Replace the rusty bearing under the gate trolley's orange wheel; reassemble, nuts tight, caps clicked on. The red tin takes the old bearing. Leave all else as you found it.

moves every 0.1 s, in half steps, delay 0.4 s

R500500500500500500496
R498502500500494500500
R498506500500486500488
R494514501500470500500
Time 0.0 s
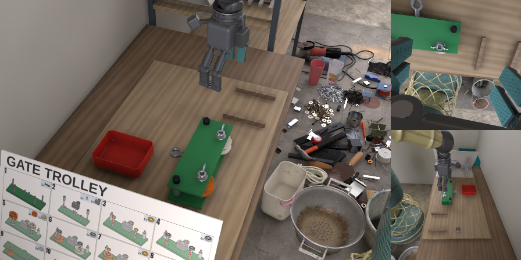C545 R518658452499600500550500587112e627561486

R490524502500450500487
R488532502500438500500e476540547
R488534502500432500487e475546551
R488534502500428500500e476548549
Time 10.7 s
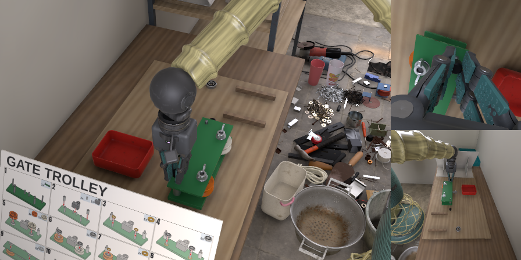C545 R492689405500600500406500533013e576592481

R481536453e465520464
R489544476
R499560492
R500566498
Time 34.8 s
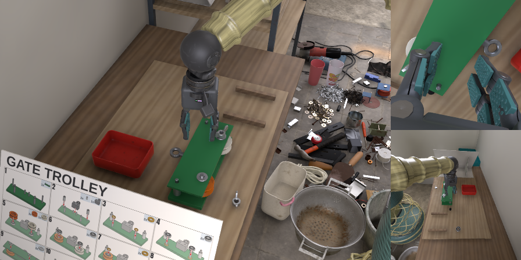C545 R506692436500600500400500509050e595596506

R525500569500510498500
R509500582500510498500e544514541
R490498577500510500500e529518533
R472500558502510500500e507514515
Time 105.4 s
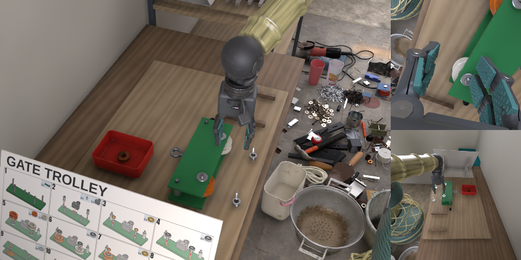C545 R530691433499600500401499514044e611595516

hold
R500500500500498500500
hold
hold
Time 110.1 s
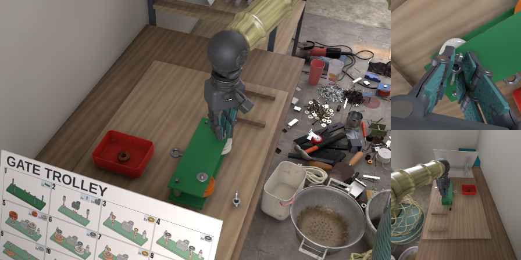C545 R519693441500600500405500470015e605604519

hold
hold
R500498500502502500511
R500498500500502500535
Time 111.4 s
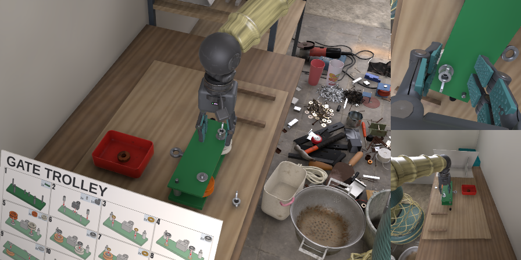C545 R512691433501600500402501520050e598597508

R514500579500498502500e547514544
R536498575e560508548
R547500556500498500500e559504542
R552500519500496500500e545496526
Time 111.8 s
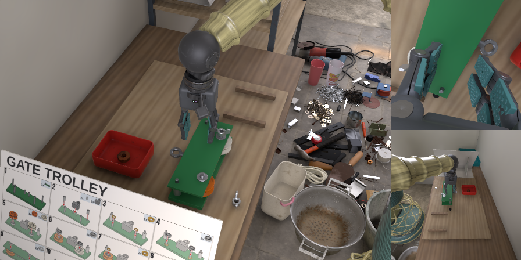C545 R504691441501600500402501519050e597600510

R553500480e526490507
R537500448e500484488
R514500432502498498500e475484472
R490500423e452486460
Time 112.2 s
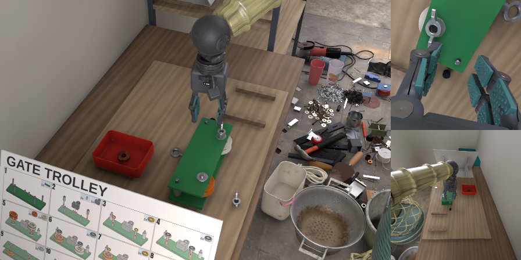C545 R512691453500600500402500518049e606601518

R471500422500498498500e441490454
R457500443e444498460
R448500473498498500500
R448500514
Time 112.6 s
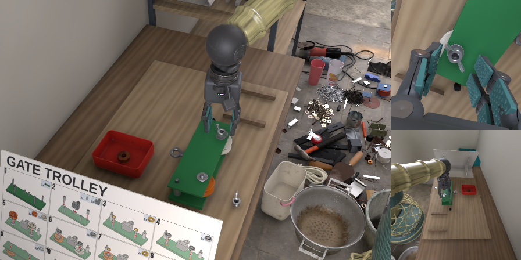C545 R517691440500600501401500516050e604598514

R454500547500498502500
R480502571500496502500e520520531
R511500579e543520547
R534500577e556512549
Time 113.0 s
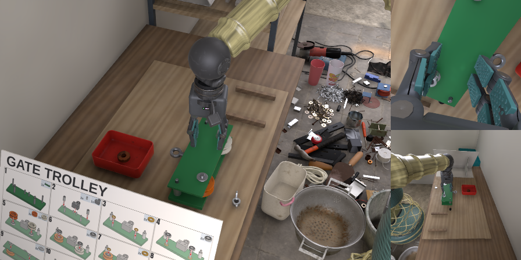C545 R508691432501600500401501514050e596598508

R543500559500498500500e556504540
R550500519e545496526
R553500480502498500500e528490509
R540498452502496500500
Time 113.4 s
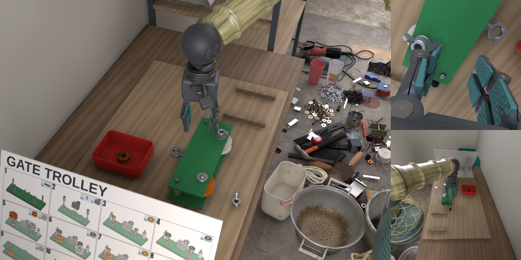C545 R506691448500600500401500513050e599601513

R518498434
R494500422500498498500
R475500419e441492454
R459500441500498500500
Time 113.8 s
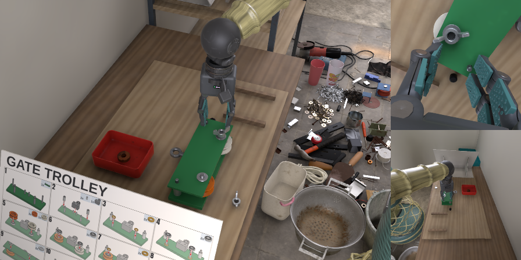C545 R517691448499600500401499511049e609600518

R450502471
R447500512498498500500
R453500545e492524514
R478502571e518524533
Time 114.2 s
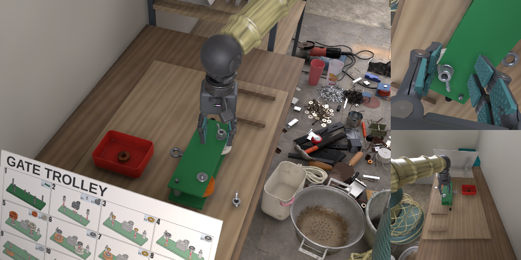C545 R513691433500600501400500510050e598598509

R507500580500498502500e541516543
R528498576500496502500e555510547
R539500560e556506540
R549502524500498500500e545498526
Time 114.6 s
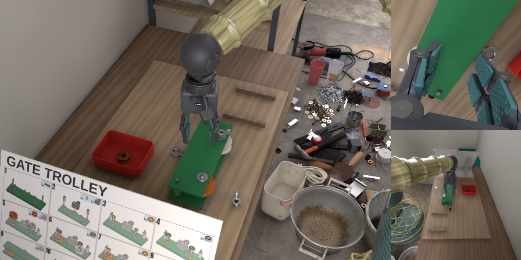C545 R504691440501600500400501509050e596601511

R554500484e528490511
R542498454502498500500e504484491
R523498435502498498500e480484477
R498500423500498498500
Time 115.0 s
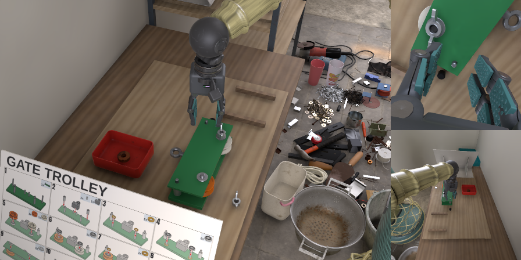C545 R512692452500600499400500507049e607603519

R479500418
R462500438500498500500
R451500466500496500500e452508470
R445500508e470522493
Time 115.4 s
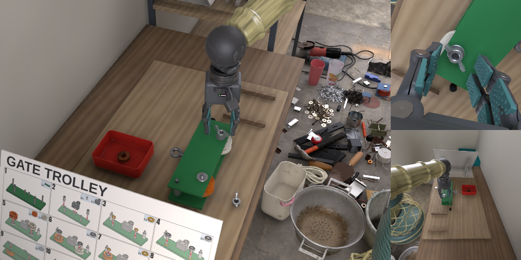C545 R517691440500600500400500506050e604599515

R449502544498498500500
R476500569
R503500581
R525500579500498502500e551514547
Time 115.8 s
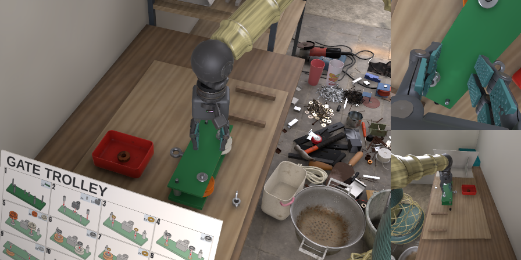C545 R509691431500600501400500504050e595598508

R536500563500496500500e553512545
R547502526e544500529
R554500486502498500500e530490511
R545500455502498500500e507486495
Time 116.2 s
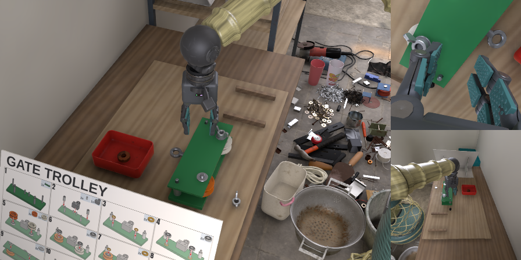C545 R507692448500600500400500503050e601603516

R525498436e484484479
R502500422500498498500e461484464
R486500415e447486455
R475500440500498500500e452492462
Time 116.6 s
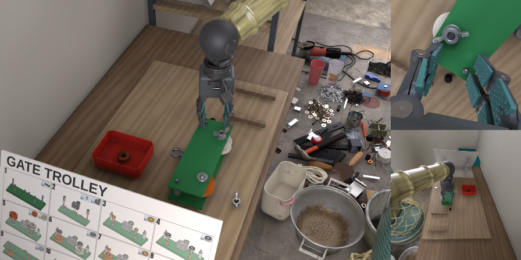C545 R517692448500600500400500501049e608602519

R476500470500498500500e470500479
R502500498498498500500
R524500520
R529500546
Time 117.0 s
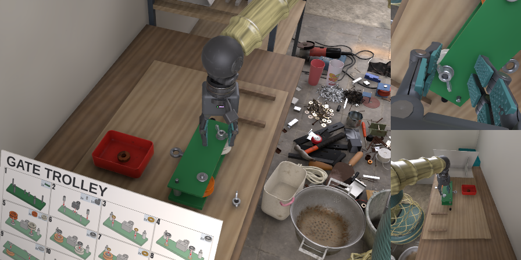C545 R515692432500600501400500500050e598599511

R517500558
R505500540e525512524
hold
R500498500
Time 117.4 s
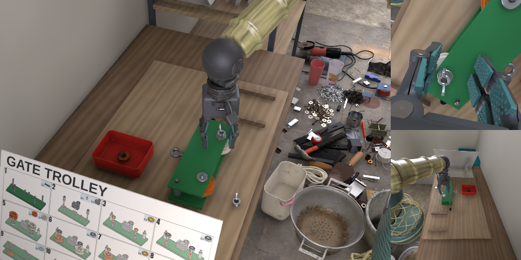C545 R517692434500600500400500499050e600599512

hold
hold
hold
R500500498500496500500
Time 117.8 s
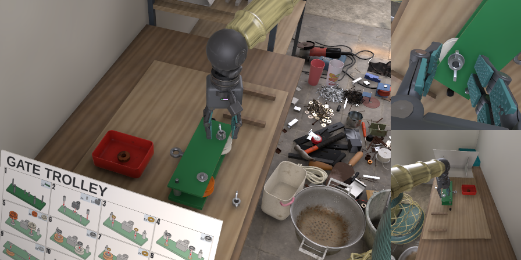C545 R518692441500600500400500499050e606601517

R500500500500492500500
R500498500500486500500
R502498500500480500500
R502498500500478500500
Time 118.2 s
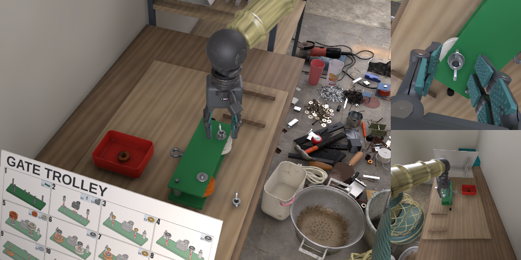C545 R519692441500600500400500498050e606601517

R500498500500478500500
R500500498500484500500
R500500498500490500500
hold
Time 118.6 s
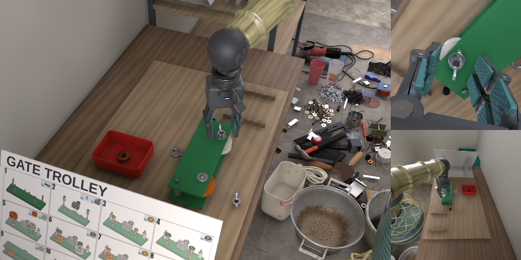C545 R519692441500600500401500484050e606602518

hold
hold
R500498500500500500480
Re499506504
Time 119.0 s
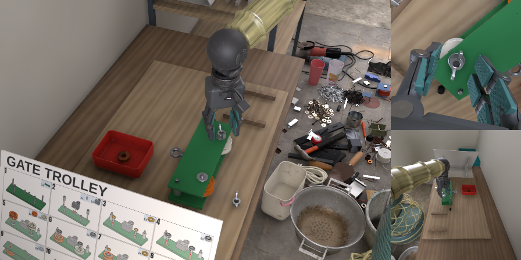C545 R519692441500600500403500476050e605602518

hold
hold
hold
R502500498500500500470
hold
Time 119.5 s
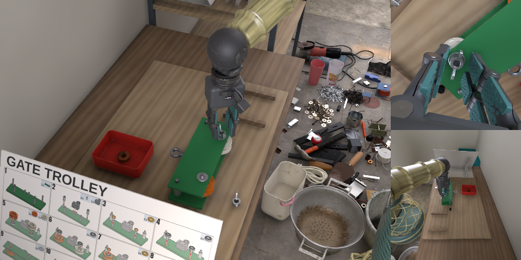C545 R519691441500600500403500476030e605603519

R500500500
hold
R502500500502524500500
R502500500502568500500e505472481
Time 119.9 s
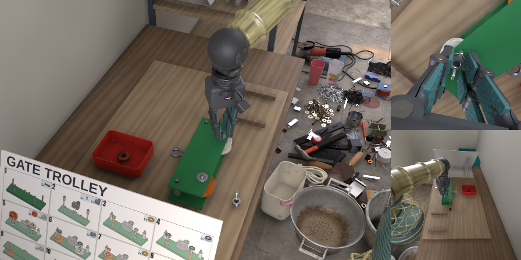C545 R519691441500600500403500476003e605603519

R502500500502598500500
R502500500502608500500e506452466
R502500502502612500500
R502500502502612498500e505446458
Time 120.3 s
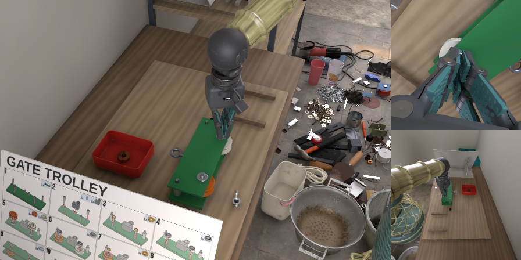C545 R519691441500600500400500498003e606600517

R502500502502602498500
R502500502502586498500e503458463
R502500500502574498500
R502500502502570498500
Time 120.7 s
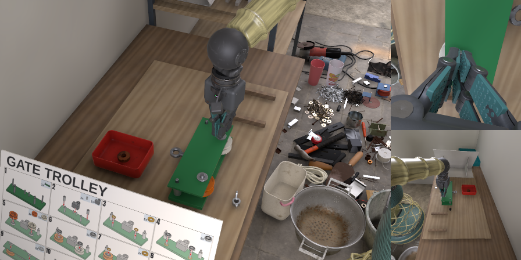C545 R519691441500600499430500571003e608590510

R502500502502570498500e501466461
R502500502502570498500
R502500502502570498500e498466458
R502500502501570496500
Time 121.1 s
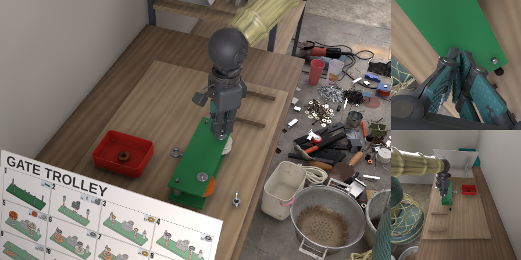C545 R519691441499600499479501598003e609582502

R502500502501572496500
R500500500500492500500e501504504
Re500520524
hold
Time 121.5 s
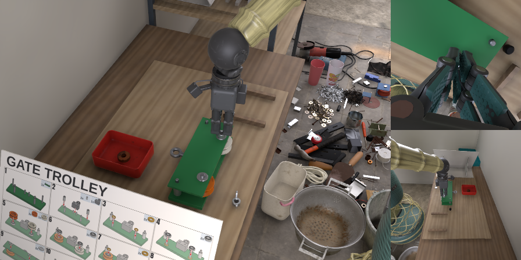C545 R519691441499600500520501598006e609577497

hold
hold
R498500500500512500520
hold
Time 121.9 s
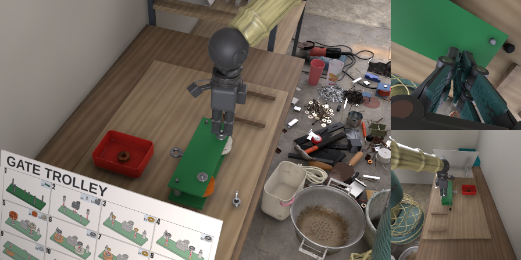C545 R519691441499600499516501599005e609576496

hold
hold
R500498500
R500490500500498500500
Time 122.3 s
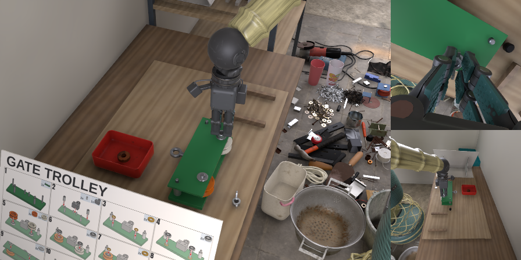C545 R519691441499600500519501598027e609576496

R501482496500490500500
R505476481500472500503
R506476464500452500504e494510511
R509488448500438500500e482518511
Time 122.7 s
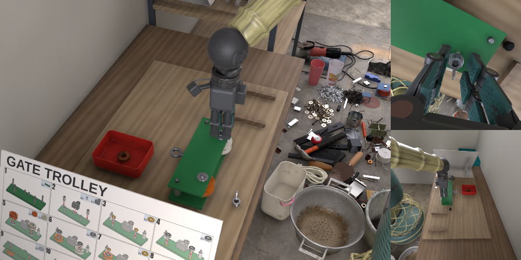C545 R519691441499600500520501598026e610575495

R513502437500430500503e473524507
R514510430500426500500e466526504
R512514433500426500500e460528501
R512518435500428500500e457530500
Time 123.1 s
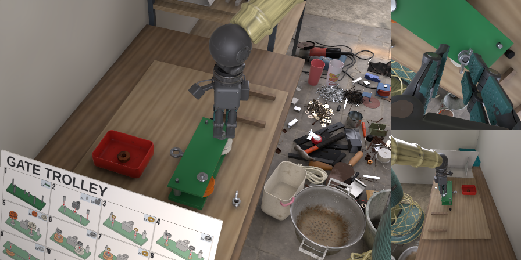C545 R520686434499600500488500599030e609577497

R512522435500428500504e457532498
R512524435498428500500e455534496
R510526435498428500500e452536495
R510526441500430500500e452536493
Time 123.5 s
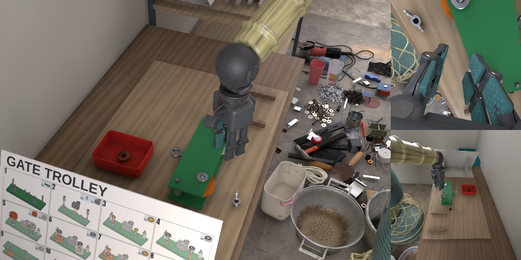C545 R523689419499600500437499578033e600583497

R511528447500436500503
R509524462498452498500
R504516479498470498500
R502510491500486500500
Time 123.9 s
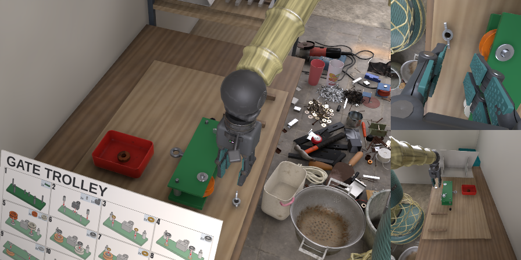C545 R525694407499600500408499540037e593588496

hold
hold
hold
R500508502500500500497
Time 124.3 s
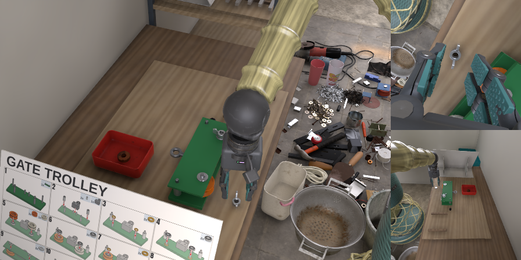C545 R526699400500600500400500509040e585594494

R500520502500500500494
R500536502500498500500e484520503
R500544500e480524504
R502538500
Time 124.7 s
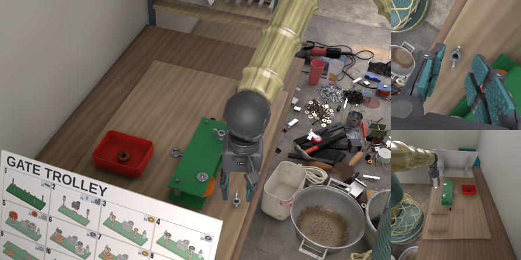C545 R527699400500600500400500508040e585594494

R502524500
R502512500
hold
hold
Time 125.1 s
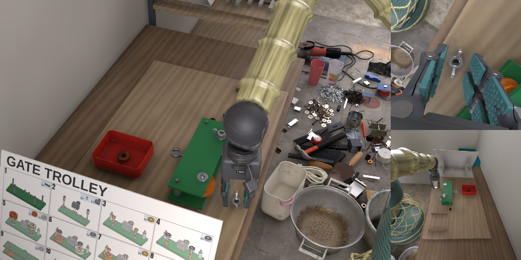C545 R526708400500600500400500507034e581598494

hold
R500500500500500500466
hold
hold
hold
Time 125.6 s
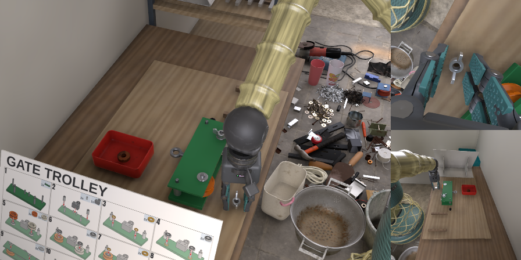C545 R527709400500600500400500507034e581598494

hold
hold
hold
hold
